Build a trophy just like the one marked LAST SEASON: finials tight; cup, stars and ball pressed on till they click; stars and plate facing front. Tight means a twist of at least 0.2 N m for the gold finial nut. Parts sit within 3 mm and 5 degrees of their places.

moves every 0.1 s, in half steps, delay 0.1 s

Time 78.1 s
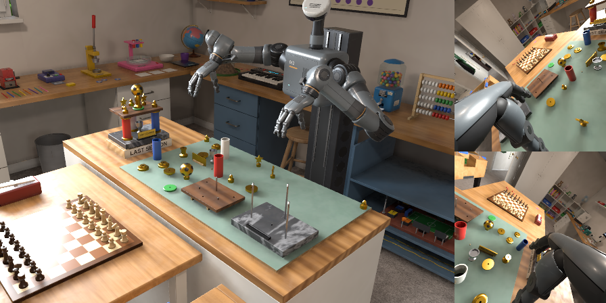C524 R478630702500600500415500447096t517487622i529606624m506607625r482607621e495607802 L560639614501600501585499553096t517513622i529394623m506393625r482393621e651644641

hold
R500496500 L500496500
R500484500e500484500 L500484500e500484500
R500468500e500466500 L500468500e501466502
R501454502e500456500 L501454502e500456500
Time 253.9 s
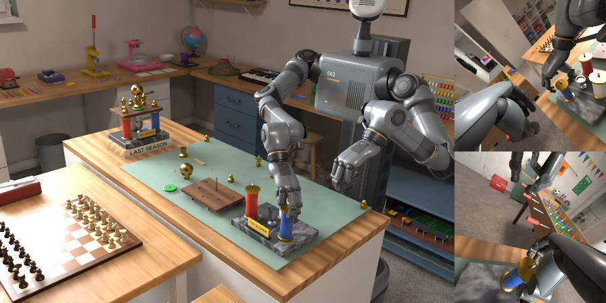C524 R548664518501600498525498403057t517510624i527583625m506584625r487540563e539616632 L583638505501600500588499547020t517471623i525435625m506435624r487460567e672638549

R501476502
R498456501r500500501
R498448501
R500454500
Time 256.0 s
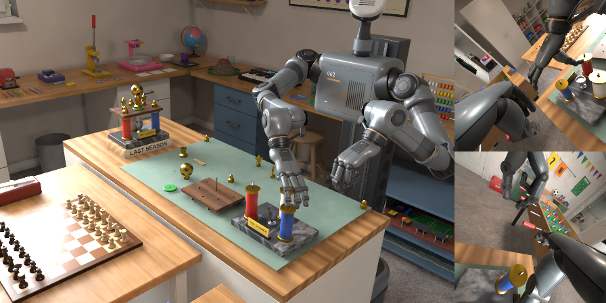C524 R548653519501600498523498403096t517463606i532630606m506631608r480630604e536613633 L583638505501600500589499546020t517471623i525435625m506435624r487460567e671637548

R464514540501522502500 L478462481500522500500
R453518555500530500500 L472450476500530500500
R447522564502534499500 L468440473501534502500
R444524568502536499500e463528568 L467438472501536502500
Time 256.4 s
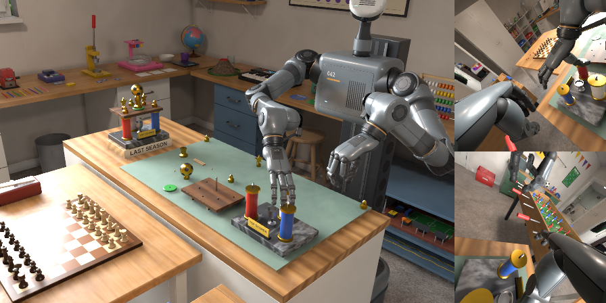C524 R541655527500600498508498400096t517463606i532630606m506631608r480630604e530618642 L579630501501600501595499531020t517471623i525435625m506435624r487460567e665631544

R447522569500538500500e468524567 L467440469500536500500
R447524569503538501500 L472446473500532500500
R444524568503536501500 L478456478498524501500
R444524568502536499500 L484472487498516501500
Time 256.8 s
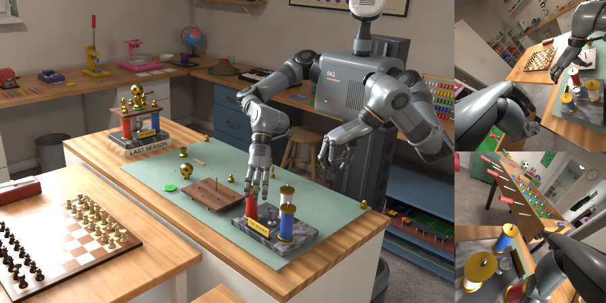C524 R527661544500600498475499403096t517463606i532630606m506631608r480630604e522625661 L571616494501600501600499503020t517471623i525435625m506435624r487460567e651616537

R444524568502536499500 L493484493500508500500
R444524568503538501500 L499494498500504500500
R444524568503538501500 L500498500
R448524566503536501500e494510552
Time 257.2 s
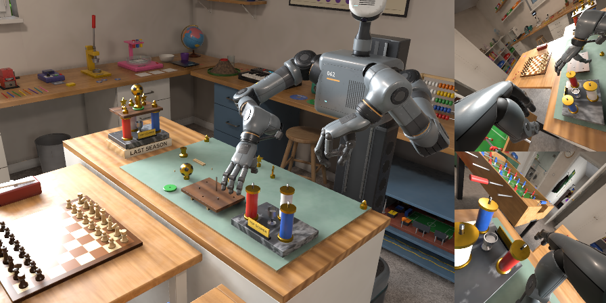C524 R516666557500600499452499412096t517463606i532630606m506631608r480630604e521629670 L569613492501600501600499496020t517471623i525435625m506435624r487460567e648614536

R450524562500534500500
R458522552500528500500
R469520540503520501500 L500500500
R481514525503512501500
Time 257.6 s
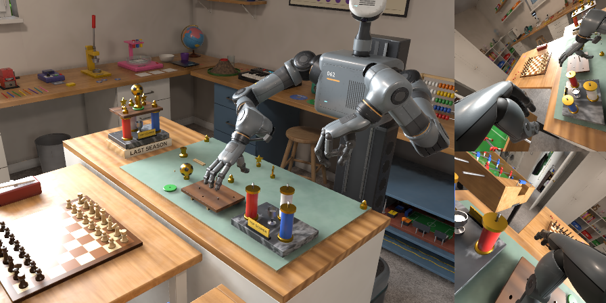C524 R505671571501600499431499427096t517463606i532630606m506631608r480630604e520632681 L569613492500600501600500496020t517471623i525435625m506435624r487460567e648614536

R491508511500506500500
R497502502500502500500
hold
hold
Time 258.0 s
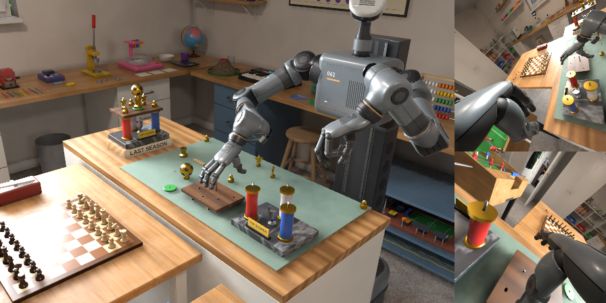C524 R502673574500600499427500432096t517463606i532630606m506631608r480630604e521633683 L569613492500600501600500496020t517471623i525435625m506435624r487460567e648614536

hold
hold
R500512500
R499526498
R498546497
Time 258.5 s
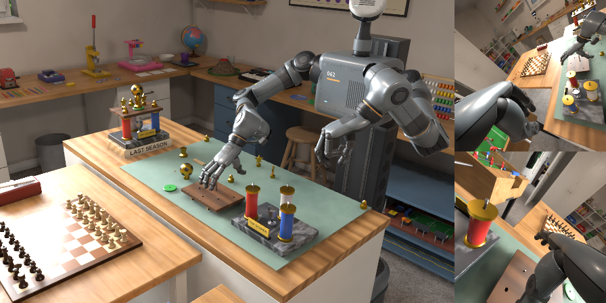C524 R502675574500600500427500432096t517463606i532630606m506631608r480630604e521633683 L569613492500600501600500497020t517471623i525435625m506435624r487460567e648614536

R497560495
R498562497
R498552497e509512496
R499542498e506508498
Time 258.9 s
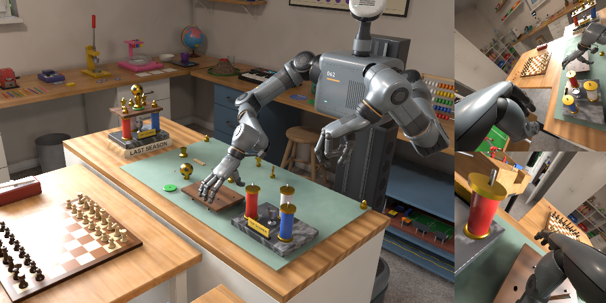C524 R502687573501600500427500432096t517463606i532630606m506631608r480630604e523637682 L569613492500600501600500497020t517471623i525435625m506435624r487460567e648614536

R500530500
R501518502
R500508500
hold
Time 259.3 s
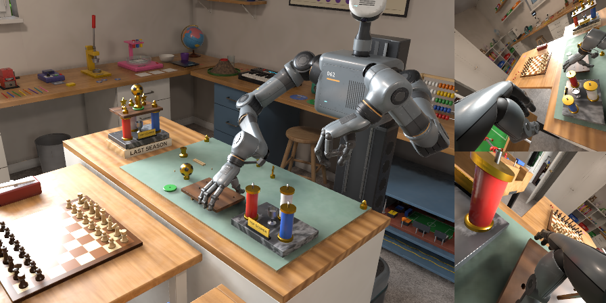C524 R502693573500600500427500432096t517463606i532630606m506631608r480630604e525639682 L569613492500600501600500496020t517471623i525435625m506435624r487460567e648614536

hold
Rt500503502i500497503m500497503r500497503
Rt500505504i499495505m500495505r501495504
Ri499495505m500495505r501495504
Rt501500500i499494505m500494504r500496504
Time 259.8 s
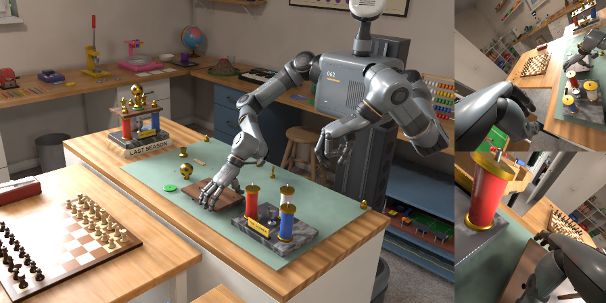C524 R502693573500600500427500432096t517465607i532628609m506628610r480628606e525639682 L569613492500600501600500497020t517471623i525435625m506435624r487460567e648614536

Rt500499499i499493505m500494504r500496504
Ri500498501m500494504r500496504
Rm500495504r501495504
Rt500501501i500497502m500500499r501493505
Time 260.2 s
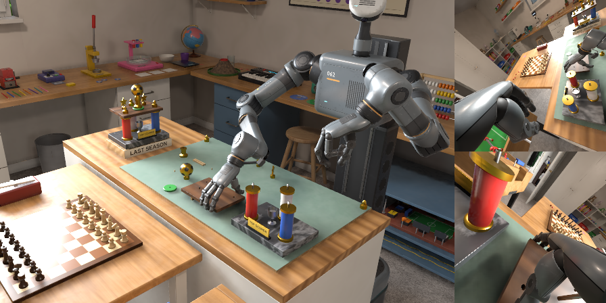C524 R502693573500600499427500432096t517464607i531623613m506621616r480622612e525639682 L569613492500600501600500497020t517471623i525435625m506435624r487460567e648614536

Rt500505503i500494503m500499499r500496502
Rt500508506i500493504m500498500r500497501
R501502502t500508506i500494503r500496501
Rt500504503i500497501m500499500r500498501
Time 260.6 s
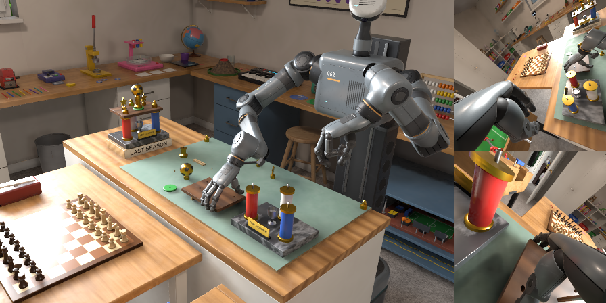C524 R502693573500600500427500432096t517465608i531620614m506620616r481619614e525639682 L569613492500600501600500497020t517471623i525435625m506435624r487460567e648614536

Rt500503501
hold
hold
R504502502498496501500
R505502504498492501500
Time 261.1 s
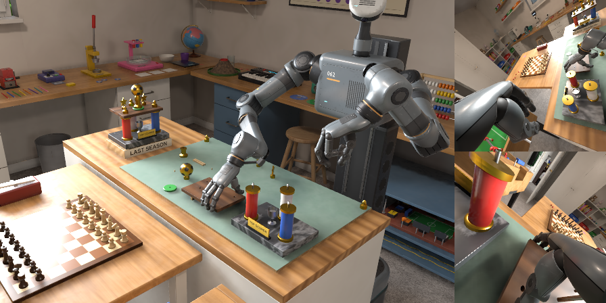C524 R502693573501600500427501431096t517466608i531620614m506620615r481620614e525638682 L569613492500600501600500497020t517471623i525435625m506435624r487460567e648614536

R510502508499484503500
R516502513498476501500
R517504518498468501500
R518504519498464501500t498502502r500497501
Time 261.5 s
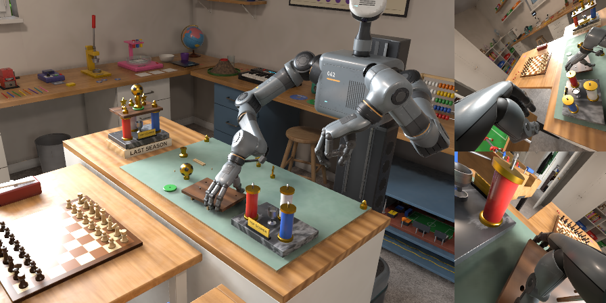C524 R504693575500600500438500422096t518466608i531620614m506620615r481619614e524637685 L569613492500600501600500497020t517471623i525435625m506435624r487460567e648614536

R517504522500462500500
R515504523500462500500
R514502522498462501500
R514502522498462501500i500498502m500500501r500499501e483466525
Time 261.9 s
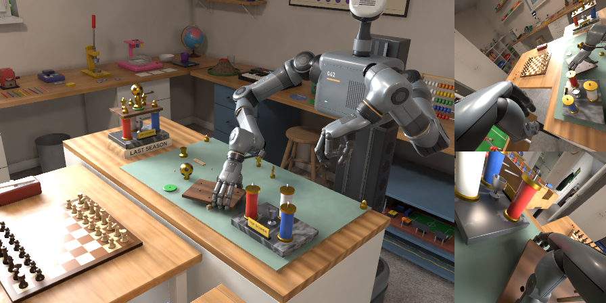C524 R508693579500600500462500407096t517465608i531620614m506620615r481619614e521633691 L569613492500600501600500497020t517471623i525435625m506435624r487460567e648614536

R511502524499462498500i500498501
R509502525499462498500t499505503i500496503m500498502r500498501
R508504523500462500500r500497501
R507502524500462500500t500505503i500496503
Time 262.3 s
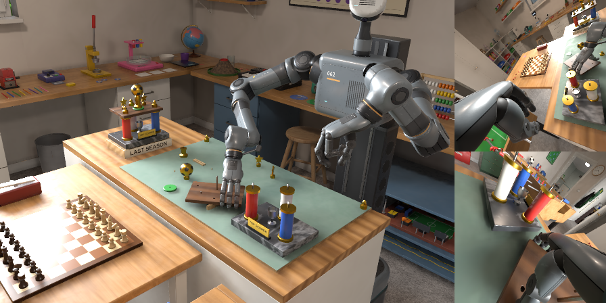C524 R511693584500600500490500400096t516465608i531620615m506620617r481619614e517626696 L569613492500600501600500497020t517471623i525435625m506435624r487460567e648614536

R505504526499462498500
R504504524499462498500i500496502
R502504525500462500500i500496502r500498501
R499504524500462500500
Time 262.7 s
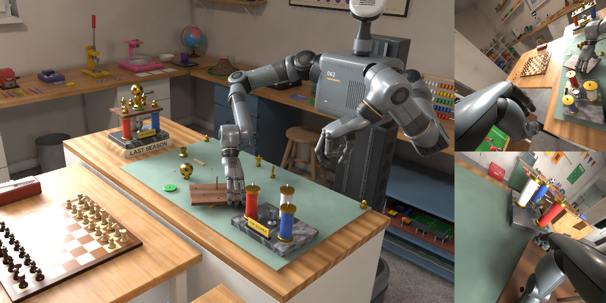C524 R512693588500600499519499402096t516466608i531620615m506619617r481618614e515618698 L569613492500600501600500497020t517471623i525435625m506435624r487460567e648614536

R498504523500462500500
R498504523502462499500
R496504522501462497500
R494504521499462498500
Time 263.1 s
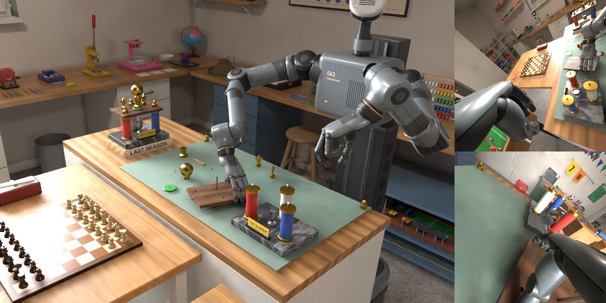C524 R511693593500600500546500411096t516466608i531620615m506619617r481618614e513615697 L569613492500600501600500497020t517471623i525435625m506435624r487460567e648614536

R492502520500462500500
R489502517500462500500
R487502516499462498500
R484502515499462498500i501497501r500497501
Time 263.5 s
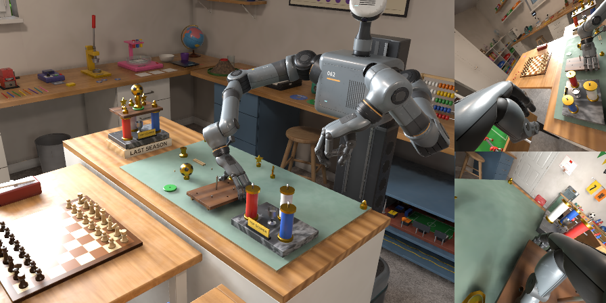C524 R509693598499600500572500430096t517466608i531619616m506619617r481618614e513616694 L569613492500600501600500496020t517471623i525435625m506435624r487460567e648614536

R480502513499460498500
R479504512499460498500
R478504510499462498500
R478504510501462497500e501498461
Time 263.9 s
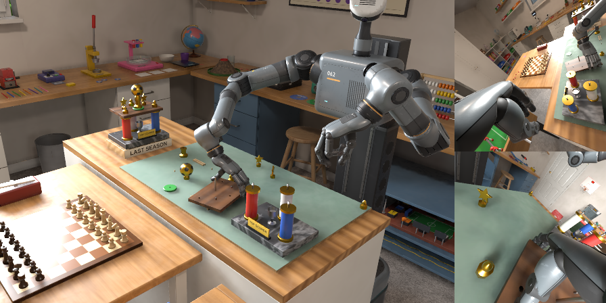C524 R505693601499600499589501454096t518466608i531619615m506619617r481617614e514618687 L569613492500600501600500496020t517471623i525435625m506435624r487460567e648614536

R477504508501462497500t498504502i501497501r499499501
R476504507499462498500i501497501r499499501
R479504504499462498500i501498501r499498501
R478504503499462498500i501498501r500497501
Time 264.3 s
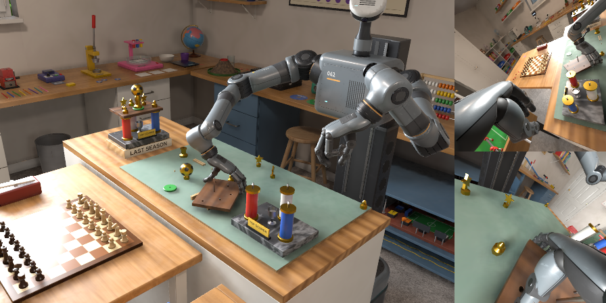C524 R501693602499600500597501477096t517466608i531619615m506619617r481618615e514617681 L569613492500600501600500496020t517471623i525435625m506435624r487460567e648614536

R477504501501460497500t498504502i501498501
R476504499502460499500i501497502m500498501r500497501
R476504497500462500500i501497502r499498501
R478504496499462498500t497503502i501497502r499498501
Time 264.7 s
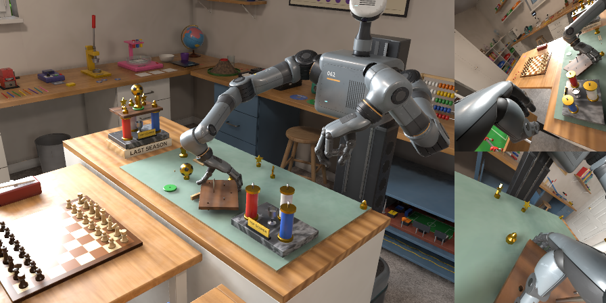C524 R496693603499600500600501506096t517466608i531620615m506619617r481617615e516617670 L569613492500600501600500496020t517471623i525435625m506435624r487460567e648614536

R479506494501462497500t498503502i501497502m500499500r499498501
R479506494502464499500i501497501r499498501
R485504496502472499500i501497501r499498501
R491504497502478499500i501497501r499498501
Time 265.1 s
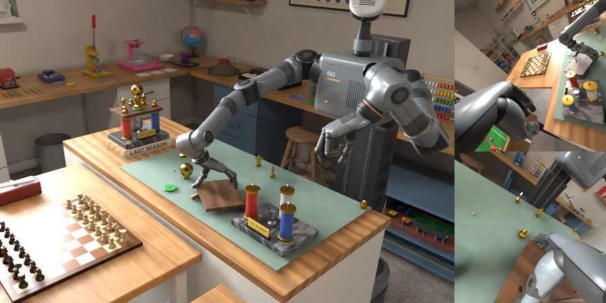C524 R491693602499600499595501532096t516465608i531619615m506618617r481617615e520617657 L569613492500600501600500497020t517471623i525435625m506435624r487460567e648614536

R495504496501486497500i501498501r499498501
R498504497501492497500t499504503i501498502r499498501
Ri501498502r499498501
Ri501497502r499498501
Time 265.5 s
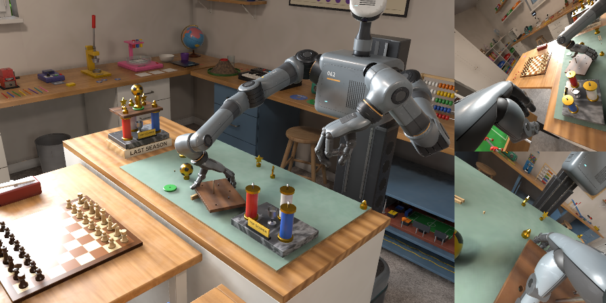C524 R490693601500600500591501540096t517466608i531620615m506618617r481617615e524616649 L569613492500600501600500496020t517471623i525435625m506435624r487460567e648614536

Ri501496501r499497501
Ri501496501r499497501
Rt499503502i501498501r499498501
Rt500501501i500500501r500500501
Rt500499500i500501500m500501500r500501500
Rt500499499i500501499m500502499r500501499
Rt500498499i500502499m500503498r500502498
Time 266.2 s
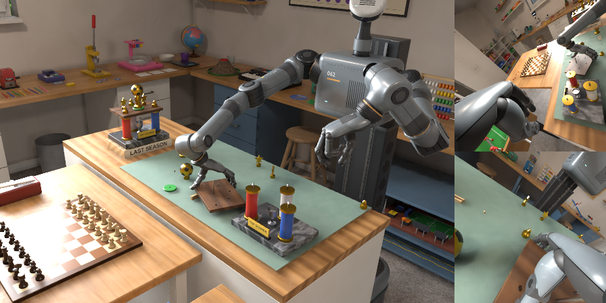C524 R490693601500600500591500541096t517464607i531621615m506619617r481618615e524616649 L569613492500600501600500496020t517471623i525435625m506435624r487460567e648614536

R503502501500500500500t500498498i500503498m500503497r500503497
Rt500499499i501506495m500507494r499507494
Ri501508491m500509492r499510491
Ri501506494m500508494r499509493
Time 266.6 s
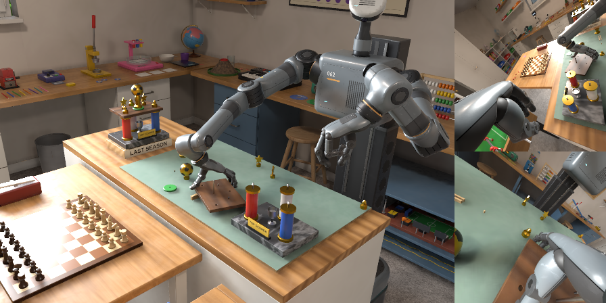C524 R490694601499600500591501541096t517463606i531626611m506625612r480623610e523616650 L569613492500600501600500497020t517471623i525435625m506435624r487460567e648614536

hold
R501498502r500502498
R501488502
R501474502
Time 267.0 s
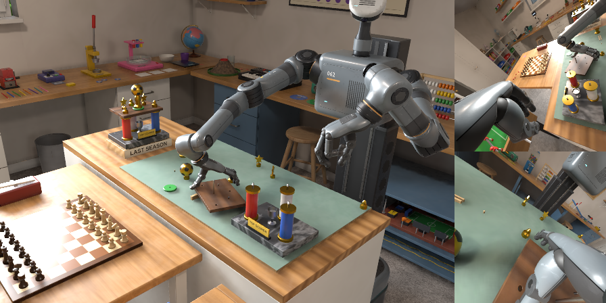C524 R490693601500600500591501541096t517463606i532630606m506631608r480630604e523616650 L569613492500600501600500497020t517471623i525435625m506435624r487460567e648614536

R500448500i500499500e474472529
R500430500
R499426503
R501432502
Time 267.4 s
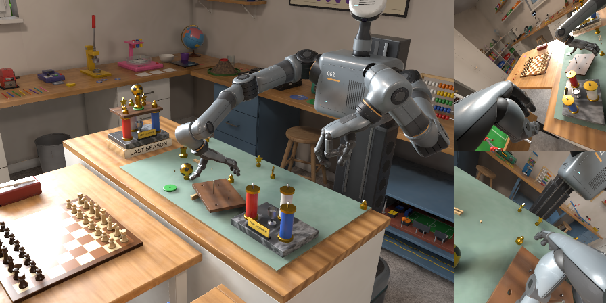C524 R490681601499600500591501541096t517463606i532629606m506631608r479631604e518611656 L569613492500600501600500496020t517471623i525435625m506435624r487460567e648614536

R500454500
R500476500501506497500
R500492500502540499500
R500498500500576500500
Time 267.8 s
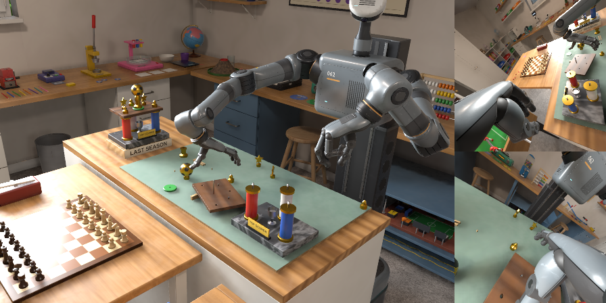C524 R490672601500600500596500528096t517463606i532629606m506631608r479631604e515608662 L569614492500600501600500497020t517471623i525435625m506435624r487460567e648614536

R499500503500592500500e477500585
R498500504499596498500
R498500501497596499500
R500500500498596501500
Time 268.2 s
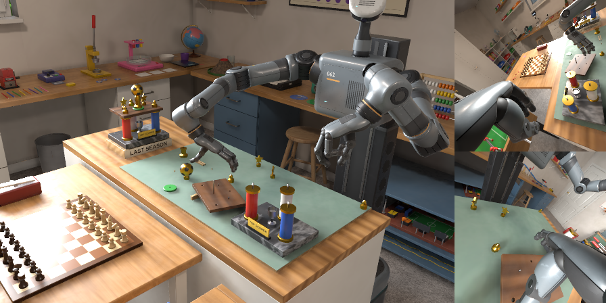C524 R490673602500600500594500467096t517463606i532629606m506631608r479631604e511608677 L569613493500600501600500496020t517471623i525435625m506435624r487460567e648614536

R502500499499596498500e500480601
R501500502497594499500
R501500502498590501500
R501502502498588501500
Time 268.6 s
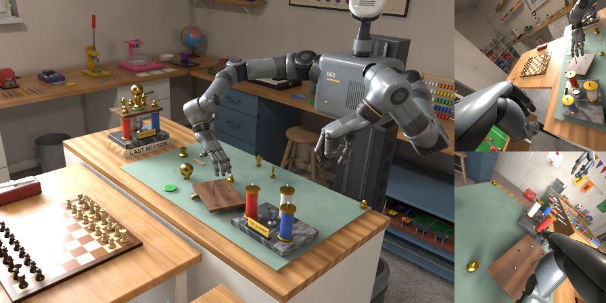C524 R490673602499600501541501409096t517463606i532629606m506631608r479631604e512603702 L569613492500600501600500496020t517471623i525435625m506435624r487460567e648614536

R500500500497582499500
R502502499497574499500
R504502499498570501500e512516533
R506502498498574501500e517558529
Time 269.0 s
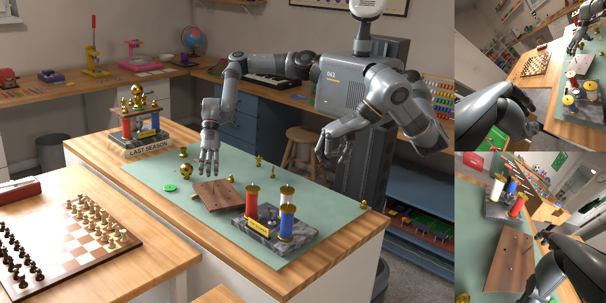C524 R490672601500600501484501401096t517463606i532629606m506631608r479631604e514601710 L569613492500600501600500497020t517471623i525435625m506435624r487460567e648614536

R502500499498578501500e518576517
R497500499497554502500
R499500498498522504500
hold
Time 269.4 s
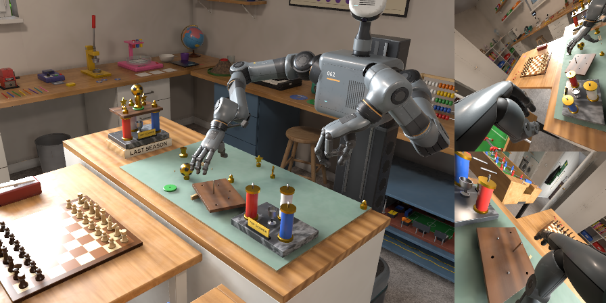C524 R490672601500600499448499415096t517463606i532629606m506631608r479631604e516611712 L569613492500600501600500497020t517471623i525435625m506435624r487460567e648614536

hold
hold
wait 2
R500482500
R500464500
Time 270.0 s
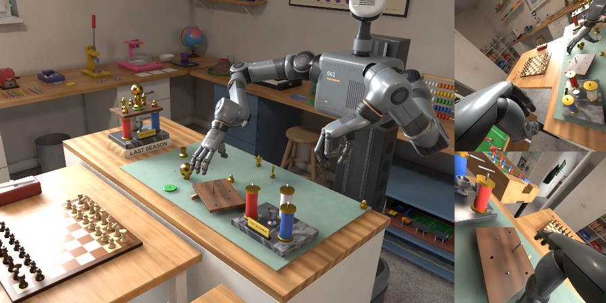C524 R490672601499600499447499415096t517463606i532629606m506631608r479631604e516611712 L569613492500600501600500496020t517471623i525435625m506435624r487460567e648614536

R500472500
hold
R501500502
hold
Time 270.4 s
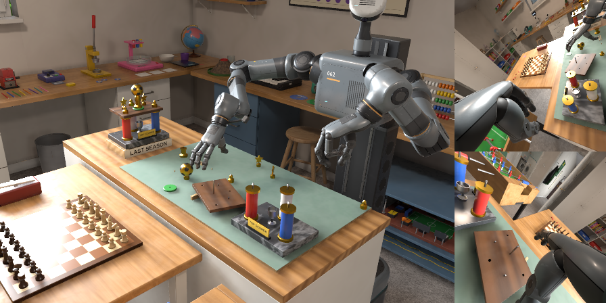C524 R490667601499600499447499415096t517463606i532629606m506631608r479631604e516609713 L569613492500600501600500496020t517471623i525435625m506435624r487460567e648614536

hold
R500510500e499508498 L500510500e500510500
R500526500e499524498 L500526500e500528500
R500540500e499540498 L500542500e500542500
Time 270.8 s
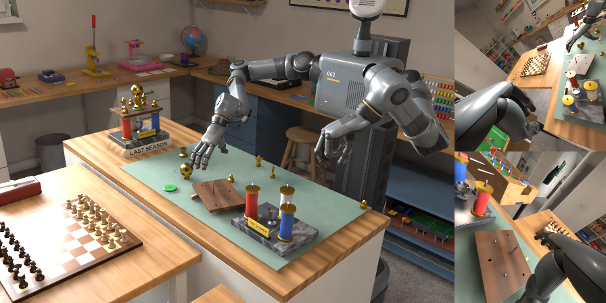C524 R490669601499600499447499415096t517463606i532629606m506631608r479631604e516611713 L569615492500600501600500496020t517471623i525435625m506435624r487460567e648617536

R499550498e500548500 L500550500e501548502
R500552500e501548497 L500552500e501548502
R501546502e500544500 L500544500e501544502
R500538500e500540500 L501536502e500540500
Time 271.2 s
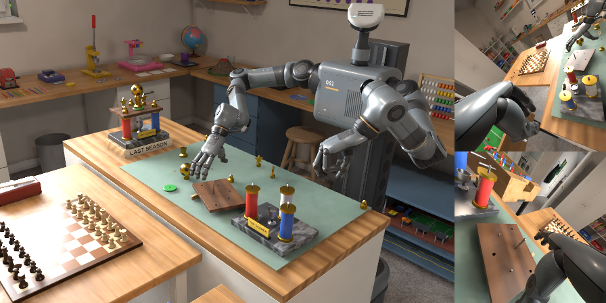C524 R490679601500600499447499415096t517463606i532629606m506631608r479631604e516619713 L569625492500600501600500497020t517471623i525435625m506435624r487460567e649625537

R500526500e500534500 L501526502e497534499
R500512500e500518500 L500512500e497518499
hold
hold
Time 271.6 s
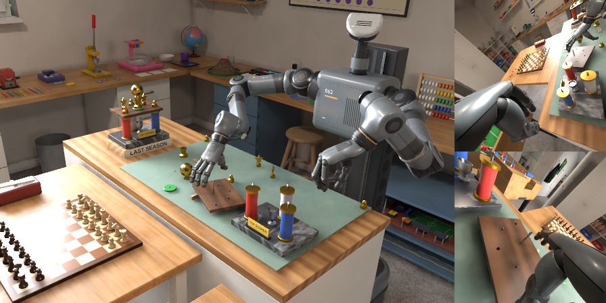C524 R490685601499600499447499415096t517463606i532629606m506631608r479631604e516626713 L569631492500600501600500496020t517471623i525435625m506435624r487460567e648631537

hold
hold
hold
Le523482492
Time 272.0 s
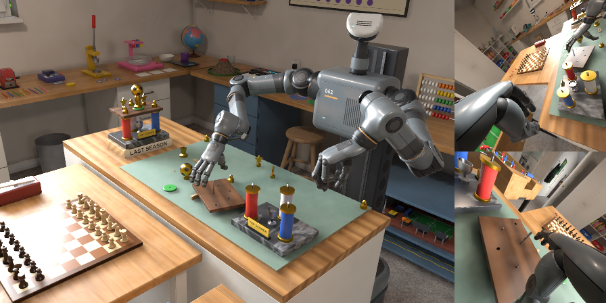C524 R490685601499600499447499415096t517463606i532629606m506631608r479631604e516626713 L569631492500600501600500497020t517471623i525435625m506435624r487460567e648631537

Le546460486
Le547454488
Le542452491
L500500500e539448493
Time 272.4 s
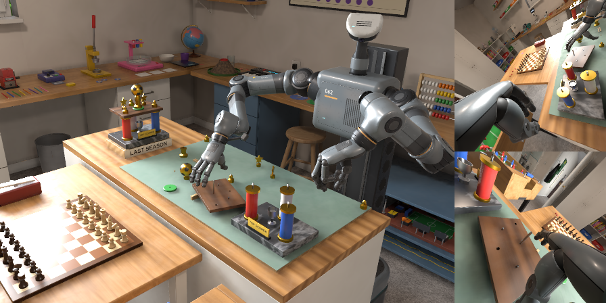C524 R490685601499600499447499415096t517463606i532629606m506631608r479631604e516626713 L569631492501600501600499496020t517471623i525435625m506435624r487460567e657622534

Le537448497
L500500500e531448499
Re500500500 Le524448501
L502500499e522452504
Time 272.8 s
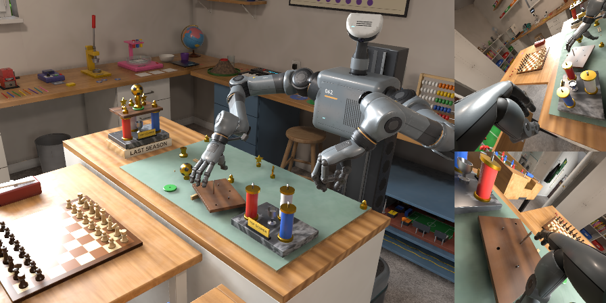C524 R490685601500600499447499415096t517463606i532629606m506631608r479631604e516626713 L569631492501600501600499497020t517471623i525435625m506435624r487460567e664610533

Le511468502
hold
hold
hold
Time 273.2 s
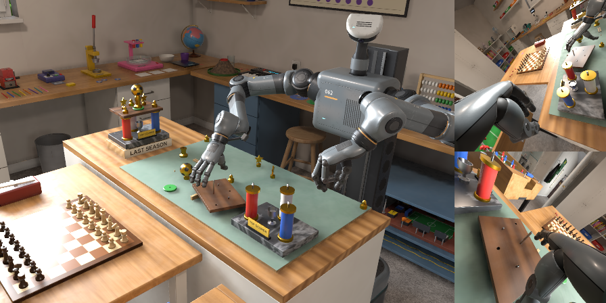C524 R490685601500600499447499415096t517463606i532629606m506631608r479631604e516627713 L569631492500600501600500497020t517471623i525435625m506435624r487460567e665606534

hold
Lt506498501i501494501m500498501
Lt529486497i502478501m500485503r500501508
Lt547467484i505446490m500457504r500489536
Lt543451468i507436476m500433490r496445552
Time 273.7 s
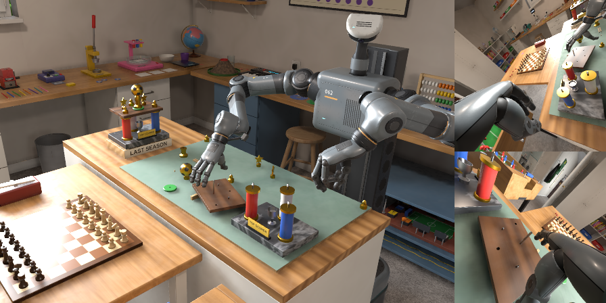C524 R490685601499600499447499415096t517463606i532629606m506631608r479631604e516627713 L569631492500600501600500497023t528468624i526426626m506430626r487461569e665606534

Lt517445458i505453475m500432473r492404525
Lt494457466m500457474r492410491
Li501492492
Lt493492494i501495494m500495495
